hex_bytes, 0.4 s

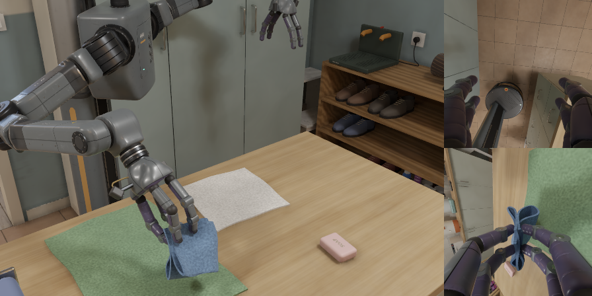R -93 621 801, 53 71 -47, -53 70 48, 8, tips 23 -13 176, 22 14 177, -22 14 177, -22 -12 176. L 240 501 1927, 0 100 0, 66 0 -75, 151, tips 22 88 176, 22 -88 176, -22 -88 176, -22 88 176. Camera 759, 0 46 89, 100 1 0

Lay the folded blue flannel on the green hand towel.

AA6A898807F87E37D7FFF800800800800800800800800800800800800800800800800800800000800800800800800800800800800800800800
